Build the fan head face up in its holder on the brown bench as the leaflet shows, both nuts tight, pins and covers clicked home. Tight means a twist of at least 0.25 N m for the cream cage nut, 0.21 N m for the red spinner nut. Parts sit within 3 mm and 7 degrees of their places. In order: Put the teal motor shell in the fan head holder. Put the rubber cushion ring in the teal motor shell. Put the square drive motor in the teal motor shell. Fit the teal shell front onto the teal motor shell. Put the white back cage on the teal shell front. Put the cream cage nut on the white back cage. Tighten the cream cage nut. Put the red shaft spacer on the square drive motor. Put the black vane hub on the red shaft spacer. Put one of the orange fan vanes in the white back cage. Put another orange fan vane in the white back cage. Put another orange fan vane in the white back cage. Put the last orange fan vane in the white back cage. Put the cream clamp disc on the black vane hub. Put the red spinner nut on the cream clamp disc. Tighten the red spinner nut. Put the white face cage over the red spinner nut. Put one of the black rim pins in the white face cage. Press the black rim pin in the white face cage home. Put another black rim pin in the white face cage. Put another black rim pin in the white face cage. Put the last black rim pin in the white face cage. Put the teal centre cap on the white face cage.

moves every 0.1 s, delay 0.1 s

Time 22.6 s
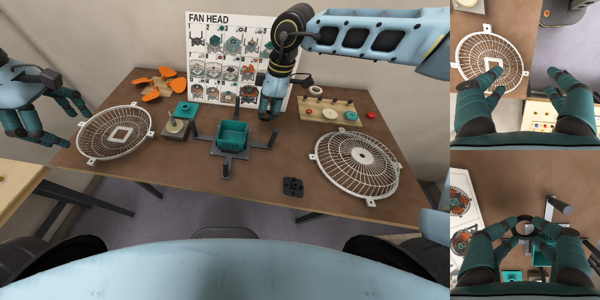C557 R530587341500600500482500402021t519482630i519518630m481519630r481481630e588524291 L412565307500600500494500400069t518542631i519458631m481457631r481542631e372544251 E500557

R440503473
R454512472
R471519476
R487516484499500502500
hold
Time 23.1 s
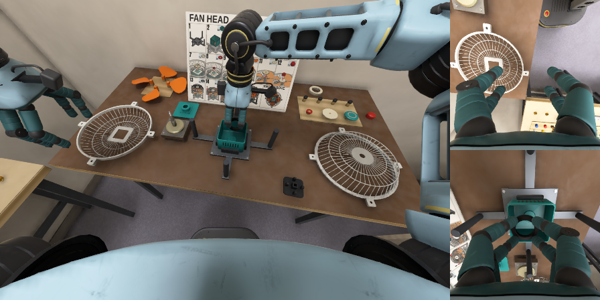C557 R508588332500600500482500402021t519482630i519518630m481519631r481481630e574523296 L412565307500600500494500400069t518542631i519458631m481457631r481542631e372544251 E500557

Rt500505499i500492497m500491497r500508498
Rt500504499i500494498m500493498r500506498
hold
hold
hold
R502500500
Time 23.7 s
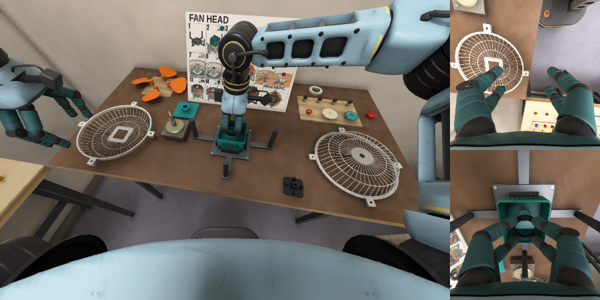C557 R505591330498600499482499402021t519482630i519518630m481519631r481481630e574524297 L412565307500600500494500400069t518542631i519458631m481457631r481542631e372544251 E500557

R503500500
hold
hold
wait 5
R500501499501500499500
R500502499
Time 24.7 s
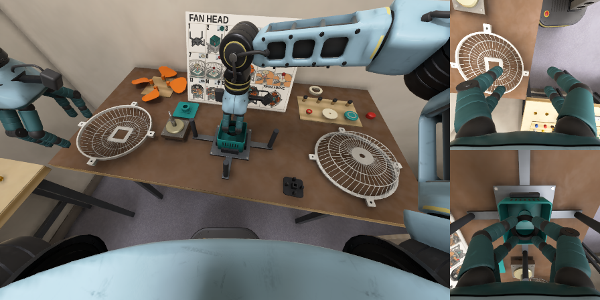C557 R506591330498600499482499402021t519482630i519518630m481519631r481481630e574524297 L412565307500600500494500400069t518542631i519458631m481457631r481542631e372544251 E500557

R500505499
R501507499
R501513499
R501517499
R501519499
